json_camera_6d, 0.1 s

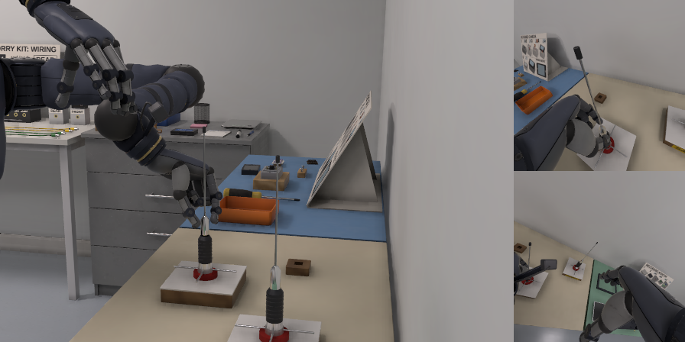R -223 -95 836, -1 97 23, 89 11 -43, 96, tips 15 -12 123, 21 106 124, 4 106 125, -13 107 122, -28 104 102. L -90 80 1039, 28 95 -12, -77 14 -63, 11, tips 15 -29 124, 15 -65 126, 7 -43 74, -10 -40 66, -22 -39 59. Camera 450, 1 -97 -23
{"right": {"position": [-0.223, -0.095, 0.836], "rotation": [0.448, -0.201, 0.871, 0.894, 0.115, -0.433], "gripper": 0.096, "thumb": [0.015, -0.012, 0.123], "index": [0.021, 0.106, 0.124], "middle": [0.004, 0.106, 0.125], "ring": [-0.013, 0.107, 0.122], "little": [-0.028, 0.104, 0.102]}, "left": {"position": [-0.090, 0.080, 1.039], "rotation": [0.580, -0.268, -0.769, -0.766, 0.140, -0.627], "gripper": 0.011, "thumb": [0.015, -0.029, 0.124], "index": [0.015, -0.065, 0.126], "middle": [0.007, -0.043, 0.074], "ring": [-0.010, -0.040, 0.066], "little": [-0.022, -0.039, 0.059]}}

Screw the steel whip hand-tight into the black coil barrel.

{"right": {"position": [-0.223, -0.096, 0.837], "rotation": [0.448, -0.201, 0.871, 0.894, 0.114, -0.433], "gripper": 0.096, "thumb": [0.015, -0.012, 0.123], "index": [0.021, 0.106, 0.124], "middle": [0.004, 0.106, 0.125], "ring": [-0.013, 0.107, 0.122], "little": [-0.028, 0.104, 0.102]}, "left": {"position": [-0.090, 0.080, 1.040], "rotation": [0.583, -0.262, -0.769, -0.765, 0.141, -0.628], "gripper": 0.011, "thumb": [0.015, -0.029, 0.124], "index": [0.015, -0.065, 0.126], "middle": [0.007, -0.043, 0.074], "ring": [-0.010, -0.040, 0.066], "little": [-0.021, -0.039, 0.060]}}
